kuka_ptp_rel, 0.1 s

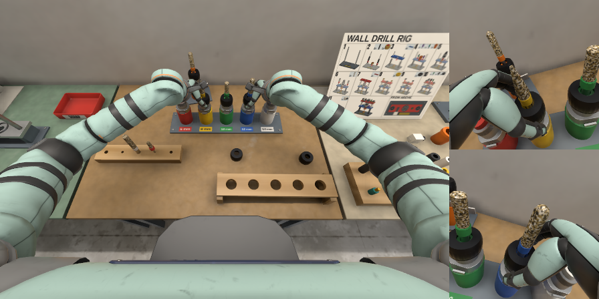R joints 48 37 -45 97 50 -76 103, 572 -89 924, 11 44 -89, 97 -25 0, 52, tips 12 7 105, 20 72 106, 5 71 105. L joints 50 36 -46 96 50 -77 106, 573 77 927, 11 -45 -88, -97 -26 1, 53, tips 13 -6 104, 20 -71 106, 5 -71 105. Torso joints 286. Base. Head 0 56. Camera 105 0 1396, 49 0 -87, 0 -100 0

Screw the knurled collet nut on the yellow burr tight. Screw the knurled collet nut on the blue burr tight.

R: PTP_REL {A1 2.22, A2 1.28, A3 -1.31, A4 -4.82, A5 12.59, A6 5.62, A7 -19.61}
R: GRIP(47.5)
R: SET_thumb({thumb_x 0.3, thumb_y 2.3, thumb_z 0.0})
R: SET_index({index_x 0.0, index_y -2.3, index_z 0.0})
R: SET_middle({middle_x 0.5, middle_y -2.8, middle_z 0.0})
L: PTP_REL {A1 -0.72, A2 -5.83, A3 1.77, A4 -1.35, A5 -2.92, A6 -12.69, A7 12.59}
L: GRIP(45.9)
L: SET_thumb({thumb_x 0.2, thumb_y -2.8, thumb_z 0.0})
L: SET_index({index_x 0.0, index_y 1.9, index_z 0.0})
L: SET_middle({middle_x 0.0, middle_y 2.6, middle_z 0.0})
